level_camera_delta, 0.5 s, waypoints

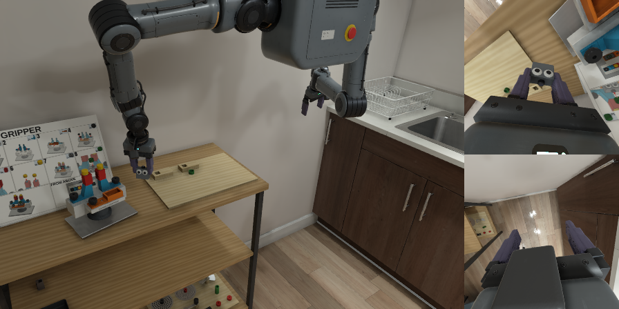R 423 611 1676, 3 95 31, 82 -20 54, 94. L -284 640 1079, 0 98 18, -99 -2 12, 43. Base. Camera 775, 2 47 88, 100 -4 0

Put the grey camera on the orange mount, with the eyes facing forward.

R500500500500500500500 L443466404514416505490 B500500500
